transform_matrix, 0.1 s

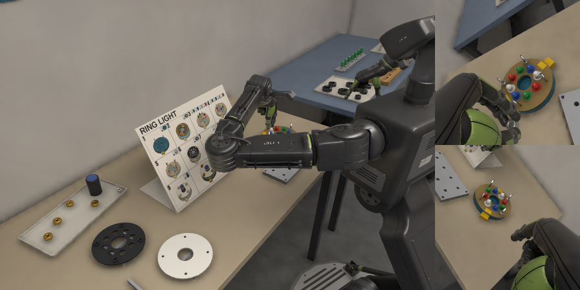R 328 -230 1040, 0 2 -100, 71 71 1, 72, tips 15 -12 123, 15 105 124, 7 44 75, -10 40 66, -21 39 60. L 442 134 985, -1 0 -100, -59 81 0, 6, tips 15 -35 124, 25 -55 126, 6 -57 126, -11 -42 58, -22 -41 53. Base. Camera -386 855 1614, 72 -43 -55, -52 -85 -2
right matrix: -0.707 0.707 -0.002 0.328 0.707 0.707 0.016 -0.230 0.013 0.010 -1.000 1.040; gripper: 0.072; thumb: 0.015 -0.012 0.123; index: 0.015 0.105 0.124; middle: 0.007 0.044 0.075; ring: -0.010 0.040 0.066; little: -0.021 0.039 0.060
left matrix: -0.808 -0.590 -0.005 0.442 -0.590 0.808 -0.002 0.134 0.005 0.002 -1.000 0.985; gripper: 0.006; thumb: 0.015 -0.035 0.124; index: 0.025 -0.055 0.126; middle: 0.006 -0.057 0.126; ring: -0.011 -0.042 0.058; little: -0.022 -0.041 0.053
base: 0.000 0.000 0.000

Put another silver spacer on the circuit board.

right matrix: -0.707 0.707 -0.003 0.328 0.707 0.707 0.016 -0.230 0.013 0.009 -1.000 1.040; thumb: 0.016 -0.012 0.123; index: 0.015 0.106 0.124; ring: -0.010 0.040 0.067; little: -0.021 0.039 0.059
left matrix: -0.783 -0.622 -0.002 0.465 -0.622 0.783 -0.001 0.111 0.002 0.000 -1.000 0.973; gripper: 0.000; thumb: 0.017 -0.043 0.122; index: 0.023 -0.050 0.124; middle: 0.006 -0.053 0.124; ring: -0.010 -0.041 0.058; little: -0.022 -0.041 0.052
